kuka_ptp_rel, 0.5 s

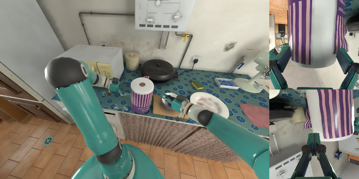R joints -33 43 97 84 43 -118, 445 256 208, -2 95 -30, -99 2 13, 0. L joints 75 -1 120 57 82 -139, 314 426 195, 77 -51 -39, 55 83 1, 96. Torso joints 530. Camera 105 66 627, 39 57 -72, 83 -56 0

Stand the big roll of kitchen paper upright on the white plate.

R: PTP_REL {A1 0.55, A2 6.95, A3 -3.26, A4 6.52, A5 8.22, A6 -15.56}
L: PTP_REL {A1 4.67, A2 1.62, A3 8.25, A4 9.10, A5 3.11, A6 -9.54}
